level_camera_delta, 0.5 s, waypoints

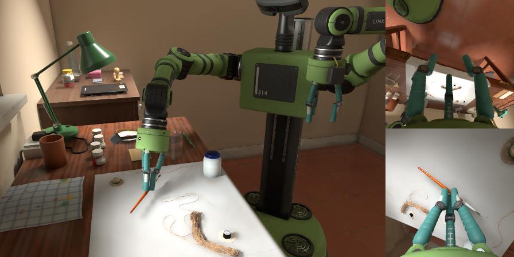R -115 417 656, -11 92 -38, -72 19 66, 8. L 324 256 736, 0 100 0, 89 0 -45, 58. Camera 1202, 0 37 93, 100 0 0

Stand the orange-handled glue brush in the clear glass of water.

R521499547500444500501
